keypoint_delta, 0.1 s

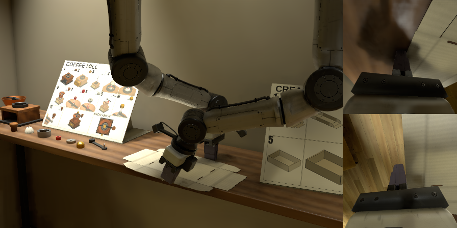R 2 415 959, -35 91 22, 53 0 85, 0. L 140 427 1167, 1 100 0, -54 0 -84, 0. Base. Camera 440, 1 24 97, 100 -2 0

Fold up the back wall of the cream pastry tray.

R504494522510505494510506494 L497503501499500499499500499 B500500500
